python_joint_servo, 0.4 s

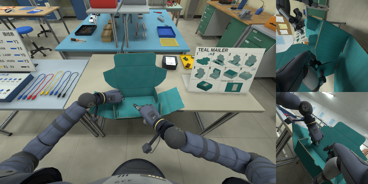R joints 21 39 -66 137 -13 -56 51, 383 4 86, 42 31 -85, 68 51 52, 72, tips 15 -12 123, 15 106 124, 6 44 75, -10 40 66, -22 39 60. L joints 12 39 -27 118 47 -50 -66, 518 146 54, 73 3 -68, -3 100 1, 0, tips 16 -36 105, 19 -50 108, 6 -45 63, -10 -43 56, -22 -42 51. Torso joints 679. Base. Head 2 50. Camera 123 3 586, 64 3 -77, 4 -100 0
right.servo_j([0.360, 0.674, -1.160, 2.396, -0.233, -0.970, 0.893])
right.gripper.move(0.072)
right.move_thumb(0.015, -0.012, 0.123)
right.move_index(0.015, 0.106, 0.124)
right.move_middle(0.006, 0.044, 0.075)
right.move_ring(-0.010, 0.040, 0.066)
right.move_little(-0.022, 0.039, 0.060)
left.servo_j([0.217, 0.683, -0.478, 2.058, 0.821, -0.866, -1.160])
left.gripper.move(0.000)
left.move_thumb(0.016, -0.036, 0.105)
left.move_index(0.019, -0.050, 0.108)
left.move_middle(0.006, -0.045, 0.063)
left.move_ring(-0.010, -0.043, 0.056)
left.move_little(-0.022, -0.042, 0.051)
torso.move(0.679)
base.move(0.000, 0.000, 0.000)
head.move(0.043, 0.881)

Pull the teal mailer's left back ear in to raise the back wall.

right.servo_j([0.362, 0.671, -1.160, 2.392, -0.231, -0.970, 0.892])
right.move_index(0.015, 0.105, 0.124)
right.move_little(-0.021, 0.039, 0.060)
left.servo_j([0.154, 0.684, -0.487, 2.044, 0.766, -0.748, -1.222])
left.move_thumb(0.021, -0.058, 0.091)
left.move_index(0.024, -0.031, 0.092)
left.move_ring(-0.011, -0.043, 0.055)
